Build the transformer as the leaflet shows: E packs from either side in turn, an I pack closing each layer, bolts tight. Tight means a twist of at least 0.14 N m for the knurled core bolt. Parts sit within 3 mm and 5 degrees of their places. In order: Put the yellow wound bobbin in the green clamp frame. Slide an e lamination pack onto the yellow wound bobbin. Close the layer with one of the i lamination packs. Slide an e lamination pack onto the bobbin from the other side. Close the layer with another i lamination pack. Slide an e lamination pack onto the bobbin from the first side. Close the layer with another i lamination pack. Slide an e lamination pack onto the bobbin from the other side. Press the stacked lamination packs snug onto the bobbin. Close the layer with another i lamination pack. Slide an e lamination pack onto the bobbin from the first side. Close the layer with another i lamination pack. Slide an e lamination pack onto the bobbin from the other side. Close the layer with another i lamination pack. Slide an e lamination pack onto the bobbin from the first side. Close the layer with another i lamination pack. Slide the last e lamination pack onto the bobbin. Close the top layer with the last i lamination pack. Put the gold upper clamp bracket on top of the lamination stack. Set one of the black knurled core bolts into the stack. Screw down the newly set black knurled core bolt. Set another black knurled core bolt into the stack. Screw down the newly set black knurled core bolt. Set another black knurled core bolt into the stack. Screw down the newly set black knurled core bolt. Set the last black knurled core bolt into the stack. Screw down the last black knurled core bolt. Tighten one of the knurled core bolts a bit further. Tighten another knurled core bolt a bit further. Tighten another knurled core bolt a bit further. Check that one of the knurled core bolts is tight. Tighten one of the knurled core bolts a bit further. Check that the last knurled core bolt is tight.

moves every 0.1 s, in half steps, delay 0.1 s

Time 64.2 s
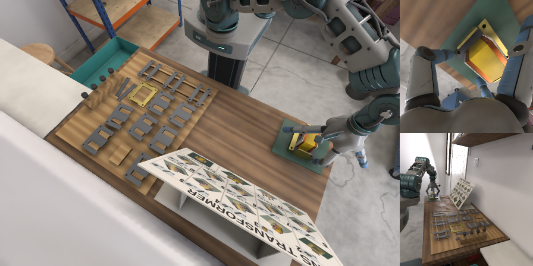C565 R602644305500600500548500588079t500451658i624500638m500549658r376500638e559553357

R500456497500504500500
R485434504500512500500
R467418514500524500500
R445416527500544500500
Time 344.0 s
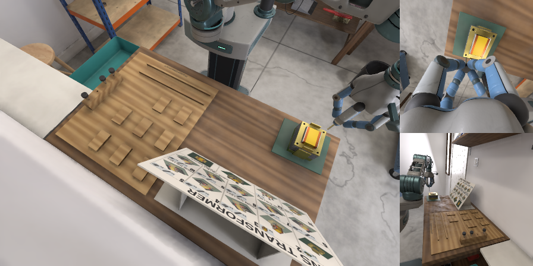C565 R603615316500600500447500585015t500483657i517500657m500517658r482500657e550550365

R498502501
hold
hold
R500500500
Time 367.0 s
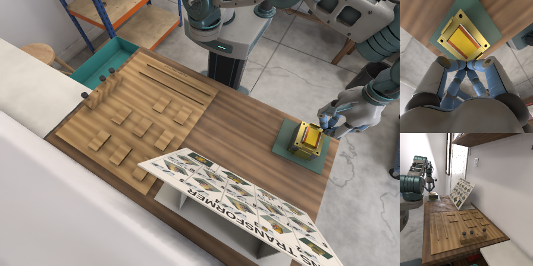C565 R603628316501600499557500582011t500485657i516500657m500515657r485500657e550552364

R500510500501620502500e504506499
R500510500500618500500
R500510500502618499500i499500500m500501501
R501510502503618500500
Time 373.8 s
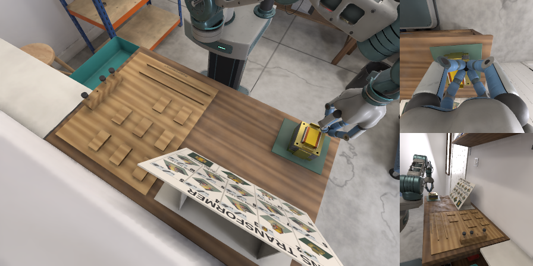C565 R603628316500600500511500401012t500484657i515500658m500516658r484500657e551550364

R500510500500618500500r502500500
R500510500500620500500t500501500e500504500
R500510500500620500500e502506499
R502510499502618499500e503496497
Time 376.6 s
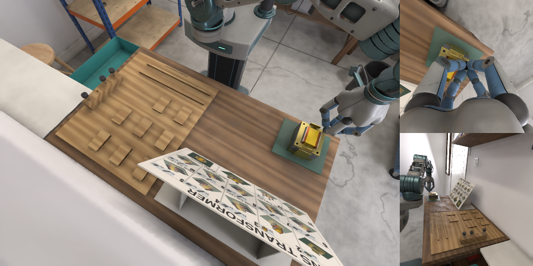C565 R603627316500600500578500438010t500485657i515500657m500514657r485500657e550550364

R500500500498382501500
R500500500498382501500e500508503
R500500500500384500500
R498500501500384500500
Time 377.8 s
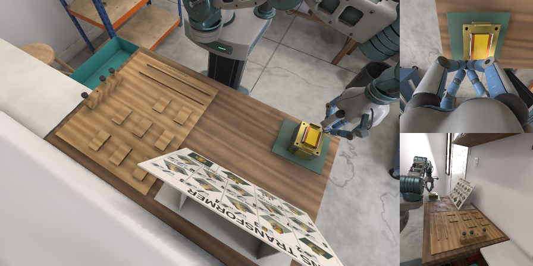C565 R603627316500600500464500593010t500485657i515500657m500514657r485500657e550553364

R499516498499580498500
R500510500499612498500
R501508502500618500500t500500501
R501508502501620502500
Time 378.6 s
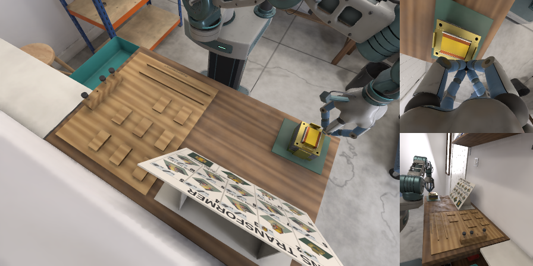C565 R603628316500600499587500550010t500485658i515500657m500515657r485500658e550552364

R501510502502620499500
R501510502502618499500
R501510502503618500500r501500499
R501510502501618502500e506500501
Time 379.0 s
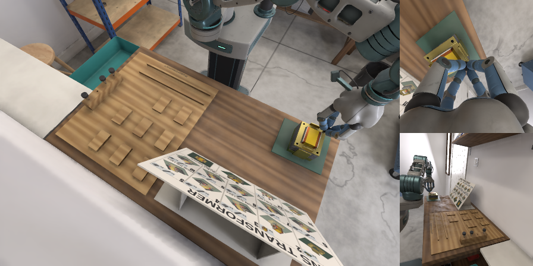C565 R603628316500600500589500454011t500485658i515500657m500515657r485500658e550551364

R501510502500618500500i501500501e503504500
R501510502500618500500m500501501
R501510502502618499500t500500499
R501510502502620499500
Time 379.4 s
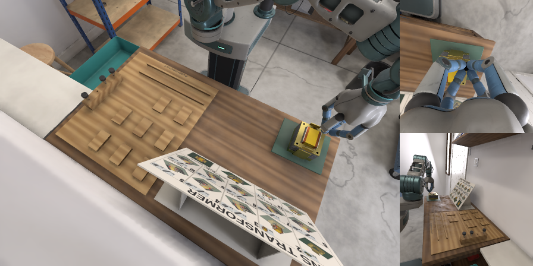C565 R603628316500600499532499405011t500485658i515500657m500515658r485500658e551550365

R501510502500620500500
R501510502501618502500
R501510502502618499500e502502496
R501510502502618499500i502500501r502500499e502502496
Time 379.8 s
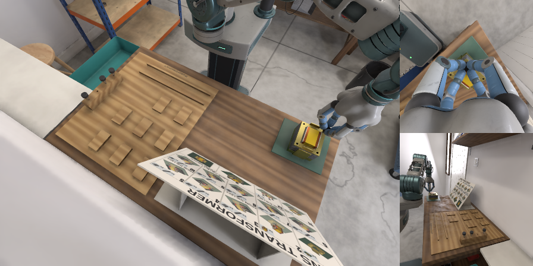C565 R603628316500600500448500415011t500485657i514500657m500515658r484500658e551549365

R501510502500618500500t500500501e504502499
R501510502501620502500
R501508502500620500500
R501498502500618500500
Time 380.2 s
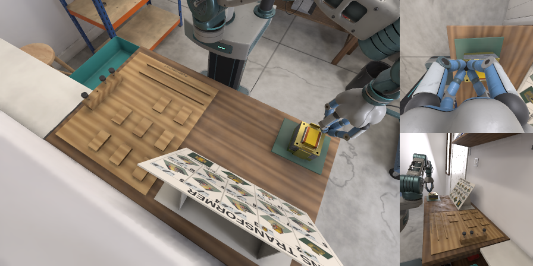C565 R603628316500600500401500487011t500485658i515500658m500515658r485500657e551548365

R501492502502604499500r502500499
R500494500502560499500
R497496500500520500500m500499499r499500500
Ri499500499
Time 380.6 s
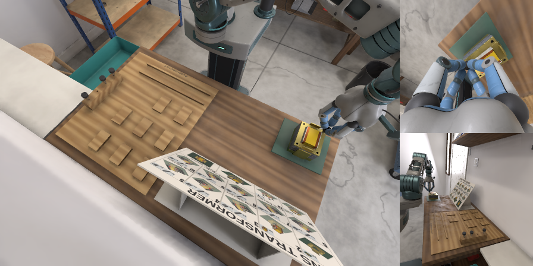C565 R603627316500600500410500544012t500485658i516500658m500516658r486500657e552546365

hold
R500500500500484500500
R499500498500440500500
R499500498500402500500e496510498
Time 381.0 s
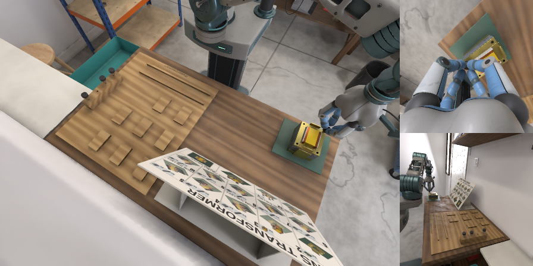C565 R603627316500600500406500535011t500485658i515500657m500515657r485500657e552546365

R500500500500386500500
R500500500500382500500
R500500500500382500500
R499500498500382500500
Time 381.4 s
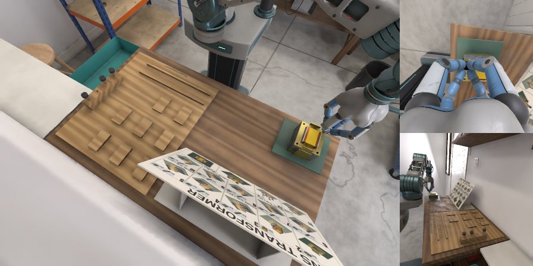C565 R603627316500600500412500453011t500485658i515500657m500515657r485500657e551548365

R499500498500382500500e497508500
R500500500500384500500
R501500502500384500500
R500500500500382500500e500508497
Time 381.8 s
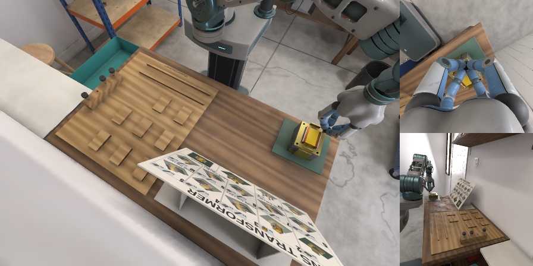C565 R603627316500600500480500402011t500485658i515500657m500515657r485500657e551549365

R500500500500382500500
R498500501500384500500
R501500502500384500500
R501500502500382500500e499512498
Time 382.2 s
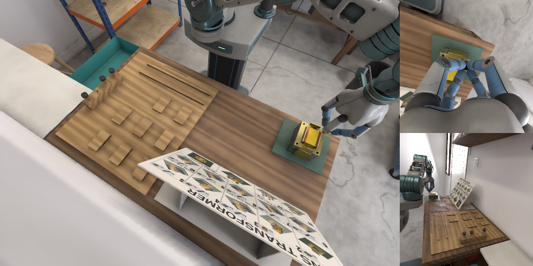C565 R603627316500600500562500422011t500485658i515500657m500515657r485500657e550550365

R500500500500382500500
R497500500500382500500
R500500500498382501500
R500500500498384501500
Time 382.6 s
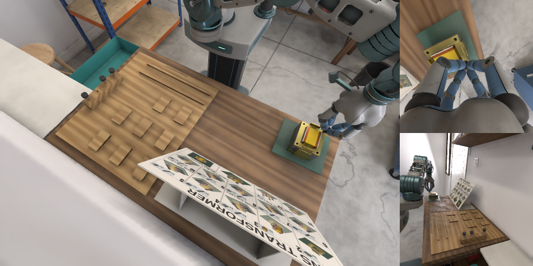C565 R603627316500600500600500499011t500485658i515500657m500515657r485500657e550551364

R500500500500384500500
R500500500500382500500e499510498
R500500500500382500500
R498500501500382500500
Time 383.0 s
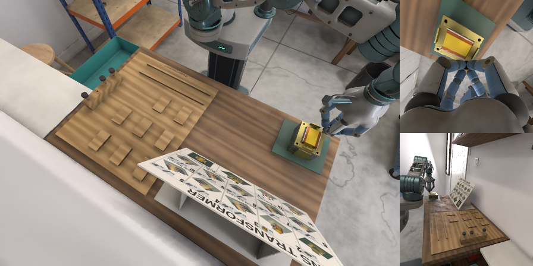C565 R603627316500600500564500576011t500485658i515500657m500515657r485500657e550552364

R500500500500382500500
R500500500500384500500
R500498500500384500500
R500502500499412498500
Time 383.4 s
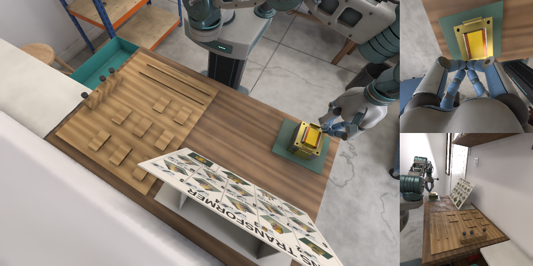C565 R603627316500600501483499598011t500485658i515500657m500515657r485500657e550553364

R500512500499498498500e497510500
R498516501500580500500e499512498
R498512501500614500500
R501510502500618500500
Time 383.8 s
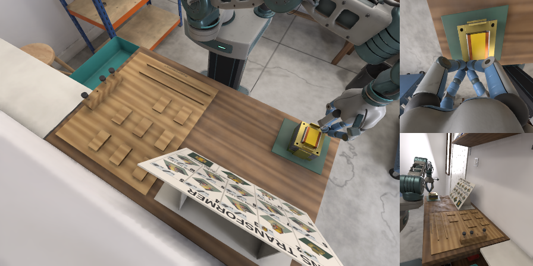C565 R603628316501600500506500600011t500485658i514500657m500515657r485500657e550554364

R501510502501620502500i501500501r500500501
R500510500501620502500t500501499
R500510500500620500500m500501501e503500500
R501510502500620500500e501502502
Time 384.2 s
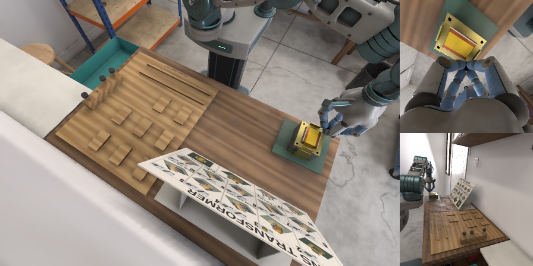C565 R603628316500600500574500568011t500485658i515500657m500514657r485500658e550552364

R501510502501618502500e501504502
R501510502503618500500i501500501r501500500
R500510500502620499500m500501501
R500510500500620500500i500500501
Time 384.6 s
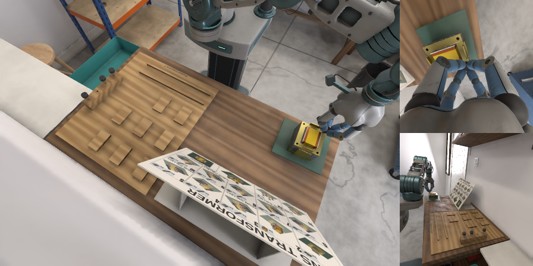C565 R603629316500600500599500486011t500485657i515500658m500515657r485500658e550552364

R501510502501620502500
R501510502501620502500e503502500
R500510500500618500500r501500499e502506499
R500510500500618500500
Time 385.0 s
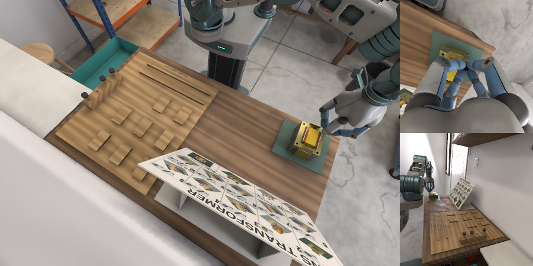C565 R603629316500600500552500415012t500485657i515500658m500515658r485500658e551551364

R501510502502620499500t500502500
R501510502502620499500
R500510500500618500500
R500510500501618502500i500500499
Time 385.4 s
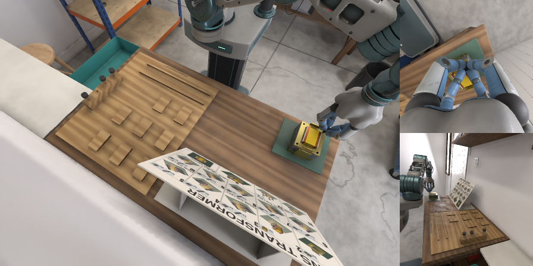C565 R603629316500600500468500405011t500485658i515500658m500516658r484500658e551550364

R500510500500620500500e500504500
R500512500500620500500t500501499i499500499r502500499e502504499
R500510500500620500500m500499500e504498499
R502508499500620500500e503498500
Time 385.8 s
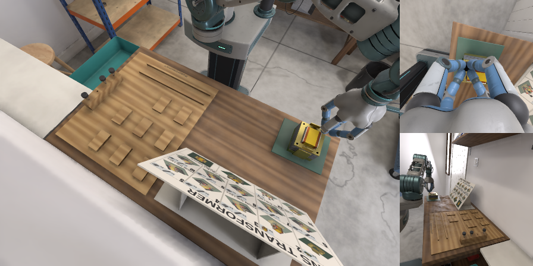C565 R603629316500600500403500475011t500485657i516500657m500516658r485500657e551549364

R500500500500618500500
R500494500502604499500
R503494500500562500500m500498499r502500500
R500496500i499500500r501500500
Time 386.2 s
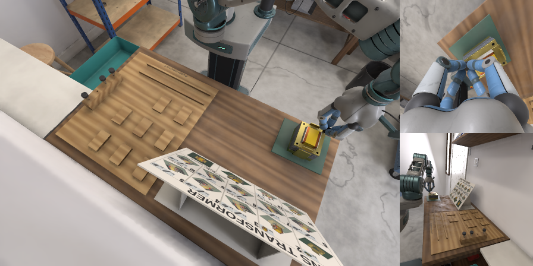C565 R603628316500600500409500541011t500486657i515500657m500516658r486500657e551548364

R501498502500502500500t500499500m500499499r499500500
R500500500
Rr499500500
R500498500t500491500i509500500m500509500r491500500
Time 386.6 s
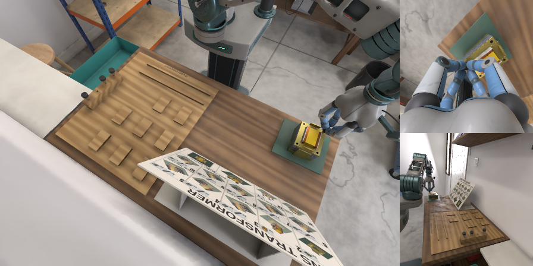C565 R603628316500600500410500545010t500485657i514500657m500514657r485500657e552547365

R498488501t500489500i512500500m500512500r489500500
R491476502500496500500
R475464505500486500500
R451460509500472500500i502500500
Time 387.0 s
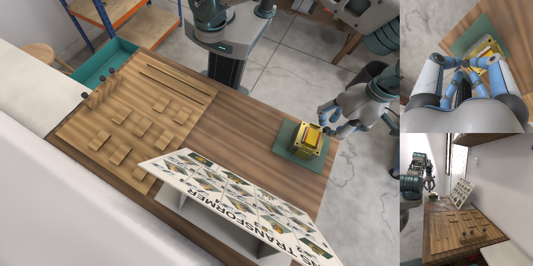C565 R601623317500600500408500540032t500474657i525500657m500525657r475500657e549545366

R417468515500456500500
R393482520500442500500
R380494520501436502500
R377500520501434502500
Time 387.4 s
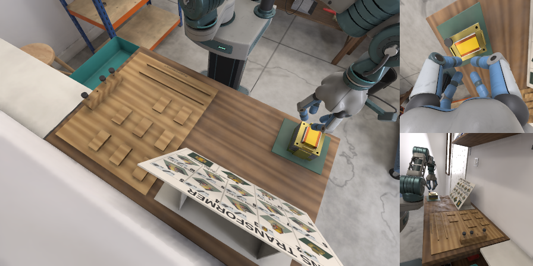C565 R583619320500600499400500508033t500474657i526500657m500526657r474500657e537538370

R378504521503432500500
R377506523503432500500
R375506521501432502500
R376504521501432502500
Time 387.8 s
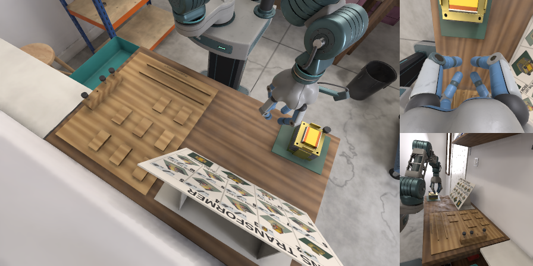C565 R556620324500600500409500458033t500474657i526500657m500526657r474500657e518531378

R377502523501432502500e427486541
R378500521500432500500e429492542
R375498521500432500500
R377496520501432502500
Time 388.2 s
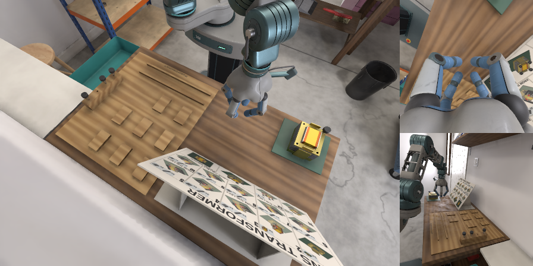C565 R529620329500600499441500419033t500474657i526500657m500526657r474500657e502527388

R377498520501432502500
R374500520501432502500
R371502519501432502500
R375504521501432502500
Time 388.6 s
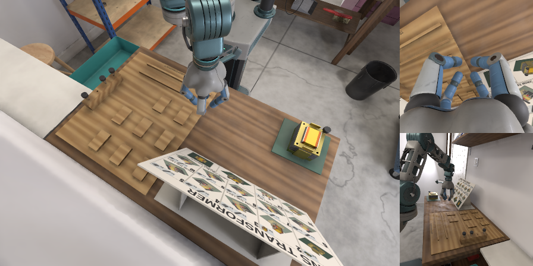C565 R502620333500600500489500401033t500474657i526500657m500526657r474500657e489524397

R377504520501432502500
R378502521501432502500
R378502521501432502500
R378504521500432500500
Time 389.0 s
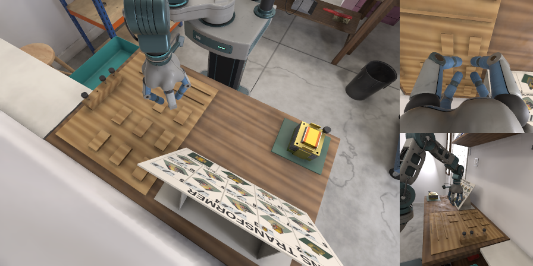C565 R475620338500600500539500408033t500474657i526500657m500526657r474500657e479524402

R378504521500432500500
R377502523498432501500
R377500523500432503500
R377498523500430503500e452522508
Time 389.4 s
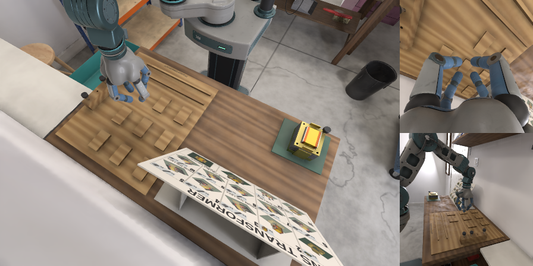C565 R449621343501600500579499438033t500474657i526500657m500526657r474500657e469526405

R378498521498430501500
R380500520498432501500
R381506519500434503500
R389512518501438502500
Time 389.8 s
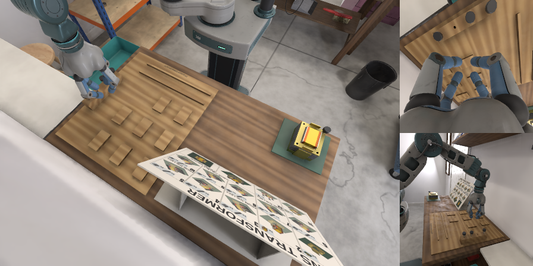C565 R422621347501600500599499485033t500474657i526500657m500526657r474500657e458531406

R406520517498448501500
R429526511498460501500
R458524506500476503500
R480520501500488503500
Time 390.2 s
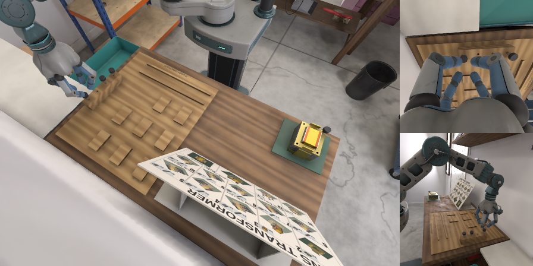C565 R404625351501600500598499520033t500474657i526500657m500526657r474500657e447538404

hold
hold
hold
R502500499500500500500
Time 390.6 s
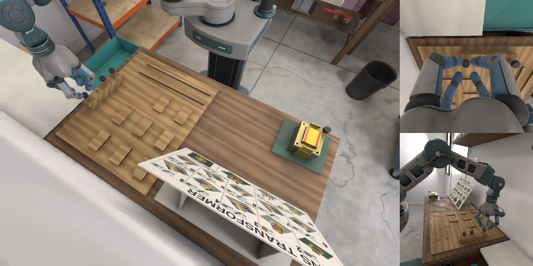C565 R402627351500600500597500524033t500474657i526500657m500526657r474500657e446539404

hold
R499504498
R499512498
R500520497
R500528497
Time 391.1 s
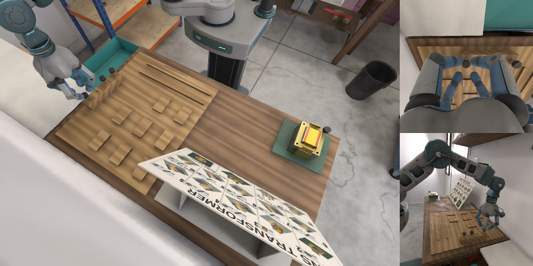C565 R402628350500600500597500524033t500474657i526500657m500526657r474500657e445540403

R500524497
R500516500
R500508500
hold
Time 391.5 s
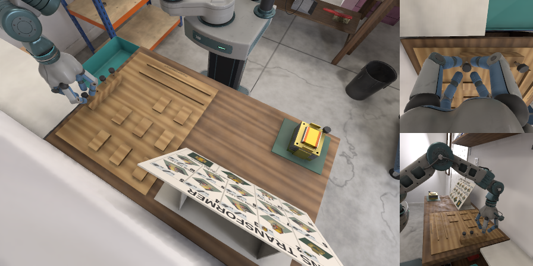C565 R402633350500600500597500524033t500474657i526500657m500526657r474500657e445541402

hold
Rt500501500i498500500m500498500r501500500
Rt500504500i495500500m500496500r504500500
Rm500496500
Rt500504500i495500500m500496500r504500500
